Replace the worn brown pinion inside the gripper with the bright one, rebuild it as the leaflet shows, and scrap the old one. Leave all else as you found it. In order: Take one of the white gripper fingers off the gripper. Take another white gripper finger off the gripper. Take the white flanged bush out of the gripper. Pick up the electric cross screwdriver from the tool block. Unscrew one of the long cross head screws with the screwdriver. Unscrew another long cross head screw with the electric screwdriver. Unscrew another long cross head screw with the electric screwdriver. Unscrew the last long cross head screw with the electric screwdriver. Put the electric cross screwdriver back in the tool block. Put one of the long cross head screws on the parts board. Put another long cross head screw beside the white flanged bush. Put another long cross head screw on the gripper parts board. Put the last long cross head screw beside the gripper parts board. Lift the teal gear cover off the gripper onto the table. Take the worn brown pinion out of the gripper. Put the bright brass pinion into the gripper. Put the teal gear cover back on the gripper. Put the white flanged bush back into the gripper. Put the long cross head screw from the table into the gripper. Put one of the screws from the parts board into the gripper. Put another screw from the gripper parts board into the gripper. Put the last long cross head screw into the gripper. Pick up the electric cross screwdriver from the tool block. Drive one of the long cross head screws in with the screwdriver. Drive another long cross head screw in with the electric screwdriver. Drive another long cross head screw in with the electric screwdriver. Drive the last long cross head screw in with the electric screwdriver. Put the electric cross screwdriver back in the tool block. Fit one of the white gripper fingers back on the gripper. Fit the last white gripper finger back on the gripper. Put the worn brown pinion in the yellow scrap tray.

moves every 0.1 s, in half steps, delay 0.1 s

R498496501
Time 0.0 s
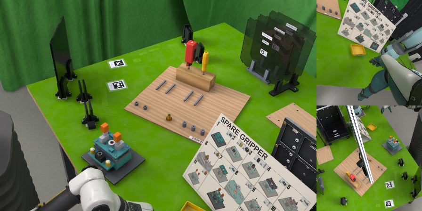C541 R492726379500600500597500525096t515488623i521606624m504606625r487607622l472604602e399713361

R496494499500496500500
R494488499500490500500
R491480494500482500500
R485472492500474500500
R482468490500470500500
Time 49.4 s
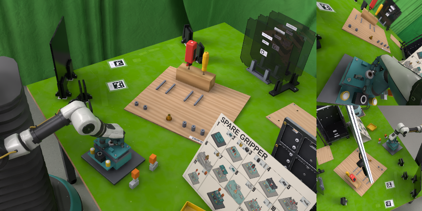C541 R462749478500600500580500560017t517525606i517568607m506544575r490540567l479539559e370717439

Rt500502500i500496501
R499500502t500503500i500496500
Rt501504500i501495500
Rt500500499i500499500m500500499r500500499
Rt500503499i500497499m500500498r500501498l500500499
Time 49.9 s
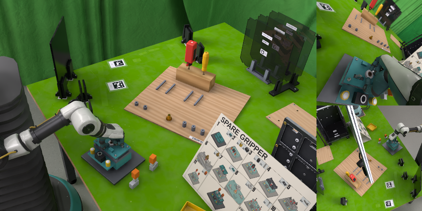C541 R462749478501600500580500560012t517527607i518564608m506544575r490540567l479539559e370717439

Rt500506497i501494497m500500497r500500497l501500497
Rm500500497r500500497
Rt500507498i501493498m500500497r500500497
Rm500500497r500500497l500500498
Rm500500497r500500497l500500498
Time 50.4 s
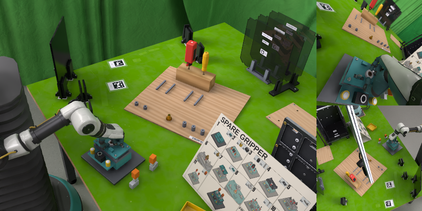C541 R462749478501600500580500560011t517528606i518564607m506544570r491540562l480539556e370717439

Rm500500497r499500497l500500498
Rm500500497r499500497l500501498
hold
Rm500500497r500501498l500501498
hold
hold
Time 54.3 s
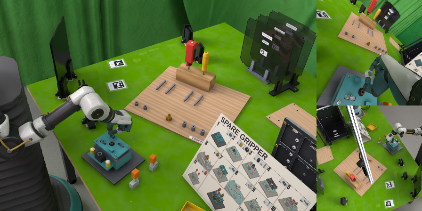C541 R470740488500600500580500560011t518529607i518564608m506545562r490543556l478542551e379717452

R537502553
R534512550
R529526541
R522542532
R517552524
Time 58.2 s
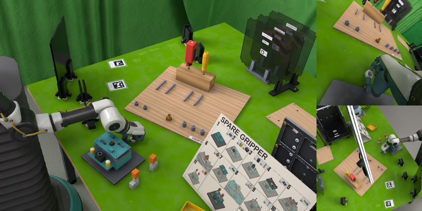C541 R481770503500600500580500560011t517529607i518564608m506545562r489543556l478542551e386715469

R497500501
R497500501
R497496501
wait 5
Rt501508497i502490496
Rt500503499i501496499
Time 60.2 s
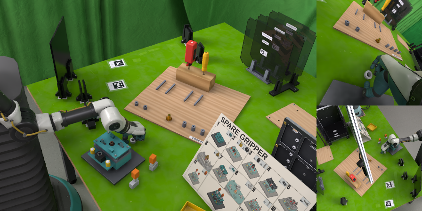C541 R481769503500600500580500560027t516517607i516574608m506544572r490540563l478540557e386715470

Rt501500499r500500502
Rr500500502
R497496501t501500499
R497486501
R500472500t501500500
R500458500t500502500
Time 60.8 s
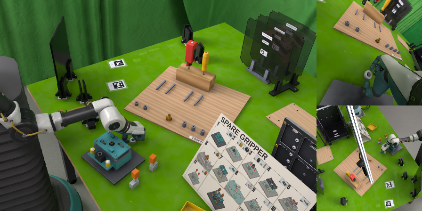C541 R481768503500600500580500560025t517518606i516573608m506543574r490540566l478539559e386715469

R501454498
R500460500t499502500
R499472502
hold
R497494501
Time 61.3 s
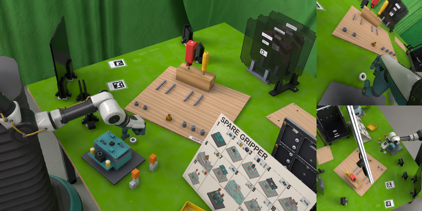C541 R481760502500600500580500560023t517520606i516573608m506543574r490540566l478539559e386715469

hold
hold
R500476500
R503452499
R508420497
R507402494
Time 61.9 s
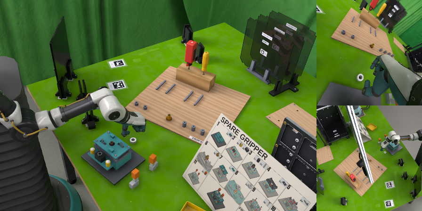C541 R482754502500600500580500560023t517520606i516573608m506543574r490540566l478539559e386715469

R507392492
R505398487499502502500
R506418464499510502500
R504438439500520500500
R500452423500526500500
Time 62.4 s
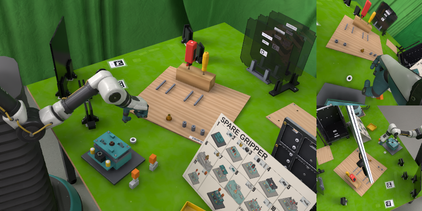C541 R484731496500600500583500556023t517520606i516573608m506543574r490540566l478539559e393712467

R499456416500528500500
R497458413500528500500
R498458411500528500500
R500454408499528502500
R500454406499528502500
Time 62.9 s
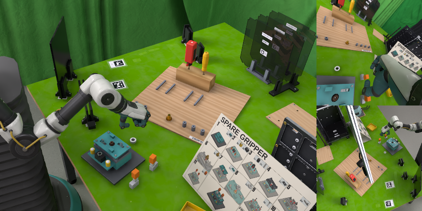C541 R484720474500600500594500534023t517520606i516573608m506543574r490540566l478539559e395711447

R500456406500528500500
R498460407500528500500
R496460406500528500500
R497460409500528500500
R498466428500522500500
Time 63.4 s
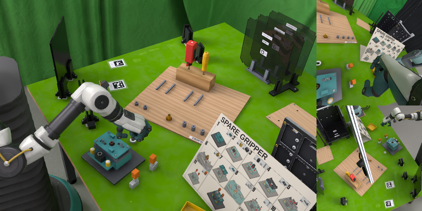C541 R484710449500600500600500510023t517520606i516573608m506543574r490540566l478539559e396698416

R499472452500516500500
R500484478
R500492494
hold
hold
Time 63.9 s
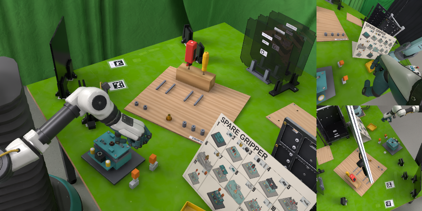C541 R485706440500600500600500500023t517520606i516573608m506543574r490540566l478539559e395683399

hold
hold
hold
R500498504
hold
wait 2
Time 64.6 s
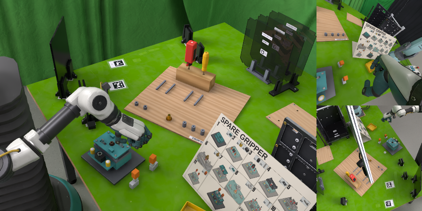C541 R485706440500600500600500500023t517520606i516573608m506543574r490540566l478539559e395683400

Rt500500501i500501502m500500501
Rt501495509i500508510m499501512r500500503l501499501
Rt501485516i501520516m498512532r499501525l502496513
Rt499474515i503526513m498539546r498527551l499509538
Rt499473508i504519506m499559537r496556550l493540547
Rt499484502i504509501m500543518r499557529l492567527
Rt499494500i502505500m500524502r500537506l494551507
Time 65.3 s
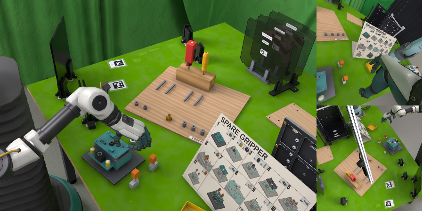C541 R485706440500600500600500500079t517496624i519601625m504579623r488564617l478548598e395683400

Rt499498499m500511499r501518498l499528493
Rr500510498l500509496
Rm500504500
hold
hold
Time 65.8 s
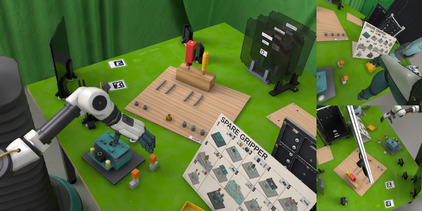C541 R485706440500600500600500500096t516488623i521604625m504606625r488606622l472603603e395683400

R499494502
Re505494487
Re508496480
Re511496477
Re513488473
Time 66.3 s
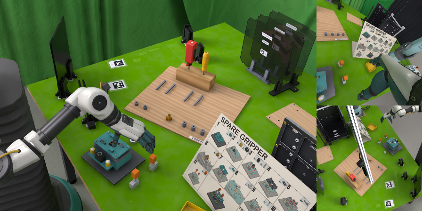C541 R485706440500600500600500500096t515488623i521604625m504606625r488607622l472604602e395683398

Re512482470
Re509478471
R500496504e508474473
R500496504e506476479
Re503482486
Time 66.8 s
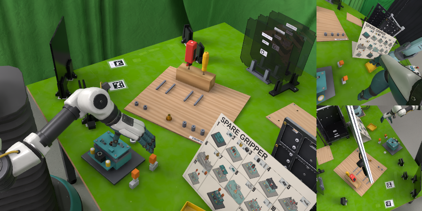C541 R485706440500600500600500500096t515488623i521604625m504606625r488607622l472604602e398680392

hold
hold
hold
hold
hold
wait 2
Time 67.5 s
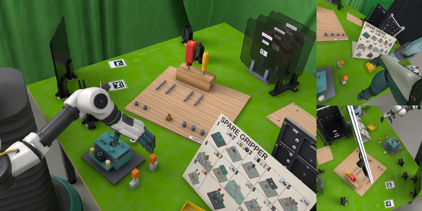C541 R485706440500600500600500500096t515488623i521604625m504606625r488607622l472604602e399678391

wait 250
R499498504
R499508504e500500496
R501522503e500494489
R501542503499500502500e500490483
R502560505499500504500e503524493
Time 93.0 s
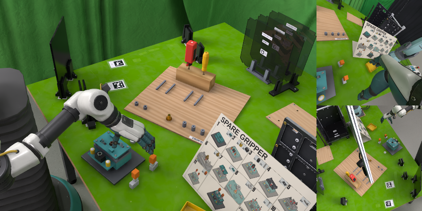C541 R485708440500600500600500500096t515488623i521604625m504606625r488607622l472604602e398678390

R504572506499500504500e506584513
R504570506499500504500e505588515
R504560506499500504500e505564508
R500556504497500503500e507538498
R500562504496500505500e507556505
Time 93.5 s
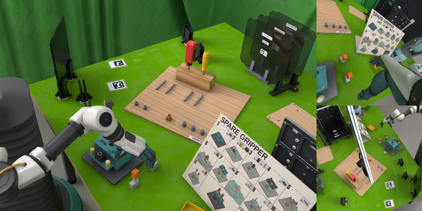C541 R485726440496600499600504500096t515488623i521604625m504606625r488607622l472604602e399692391

R501558503e508512490
R501542503499500504500e511474483
Re510468487
R499500504
hold
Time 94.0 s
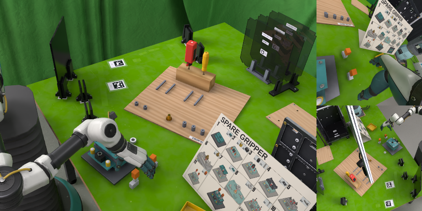C541 R485739440493600497600507500096t515488623i521604625m504606625r488607622l472604602e402694389

hold
hold
hold
hold
hold
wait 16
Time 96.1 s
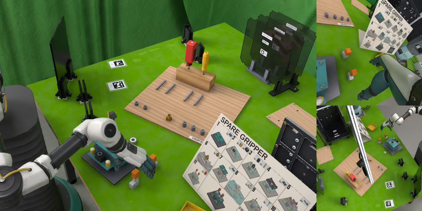C541 R485738440493600497600507500096t515488623i521604625m504606625r488607622l472604602e401694389

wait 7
R506490500501502498500e510424491
R512486507e524356492
R515482512501502498500e529358507
R518482515501502498500e529400520
R532468517501504496500
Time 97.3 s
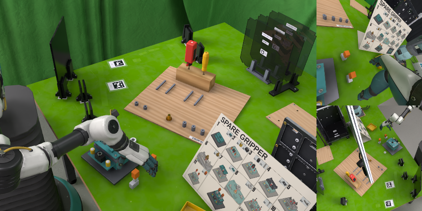C541 R488736442494600498600506499096t515488623i521604625m504606625r488607622l472604602e405672388

R548456521502506494500
R561446526503508493500
R565444525503508493500
R560438512502506494500
R550434494501504496500
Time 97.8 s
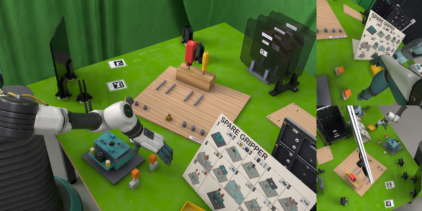C541 R502726447498600499600502494096t515488623i521604625m504606625r488607622l472604602e416643404

R542430476501504496500
R535428464501504498500
R533428459
R534430457498504499500
R526444465
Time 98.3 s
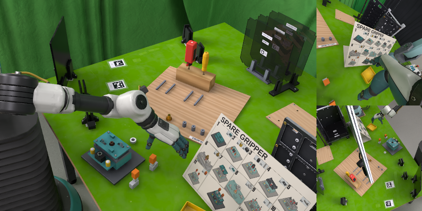C541 R513709439500600501600500491096t515488623i521604625m504606625r488607622l472604602e416632412

R517460479
R506478490
R500490496
hold
hold
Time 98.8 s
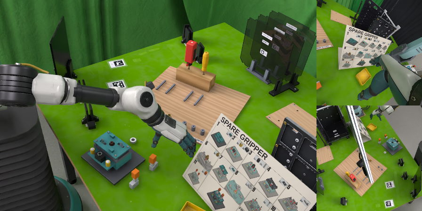C541 R516702435500600500599500489096t515488623i521604625m504606625r488607622l472604602e416628416

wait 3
R495496502
hold
R496496500
hold
R496496500
hold
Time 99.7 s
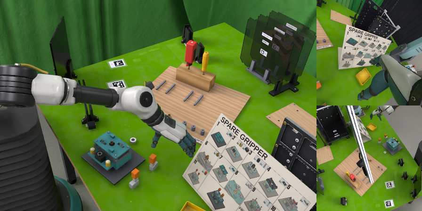C541 R516702435500600500599500489096t515488623i521604625m504606625r488607622l472604602e416628415

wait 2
B500500501
B501498511
B502496529
B503494544
B504493550
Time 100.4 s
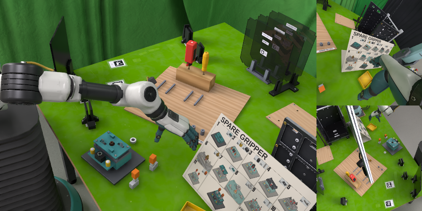C541 R520702444500600500600500495096t515488623i521604625m504606625r488607622l472604602e420628418

B504493544
B502496529
hold
B500500502
B500500502
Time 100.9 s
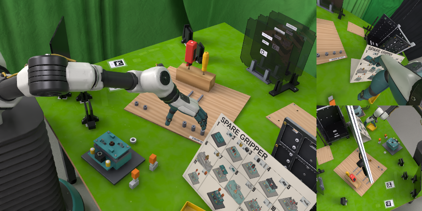C541 R528702463500600500600500506096t515488623i521604625m504606625r488607622l472604602e432628427

B500499504
B500499505
B501499507
B501499508
B501498510
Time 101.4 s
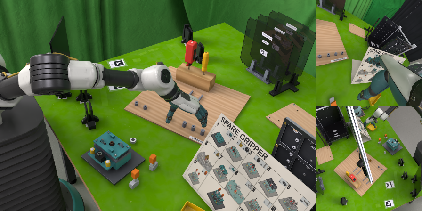C541 R529702466500600500600500508096t515488623i521604625m504606625r488607622l472604602e434628428

B501498511
B501498512
B501498513
B501498515
B501498515
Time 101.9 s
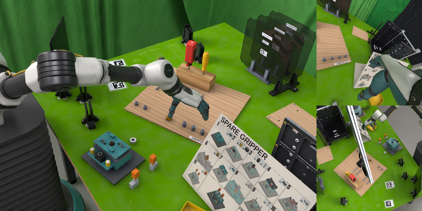C541 R531702474500600500599500513096t515488623i521604625m504606625r488607622l472604602e438628432

B501498516
B501498516
B501498517
B501497518
B501497518
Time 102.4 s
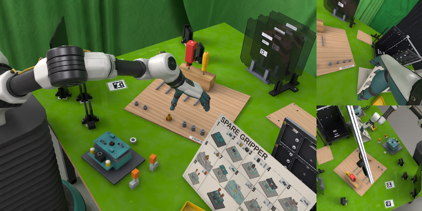C541 R533702486500600500598500519096t515488623i521604625m504606625r488607622l472604602e442628437

B501497517
B501498517
B502498518
B502497517
B501497516
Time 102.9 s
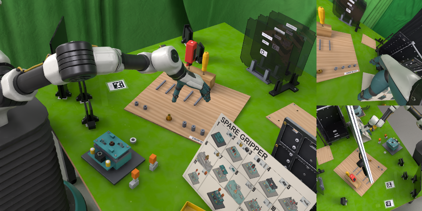C541 R534702498500600500597500525096t515488623i521604625m504606625r488607622l472604602e448628443

B501498516
B501498515
B501498515
B501498514
B501498513
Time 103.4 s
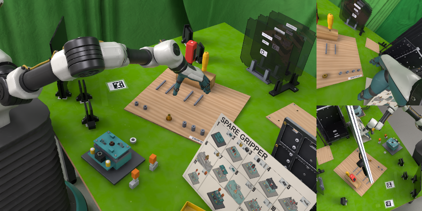C541 R535702508500600500595500531096t515488623i521604625m504606625r488607622l472604602e452628449

B501498511
B500499510
B500499509
B501499507
B501499506
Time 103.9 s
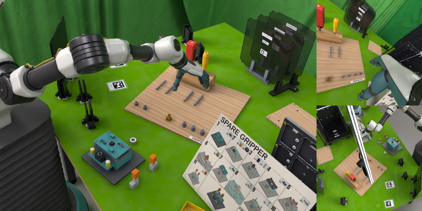C541 R535702515500600500594500535096t515488623i521604625m504606625r488607622l472604602e455628453

B500499505
hold
hold
hold
hold
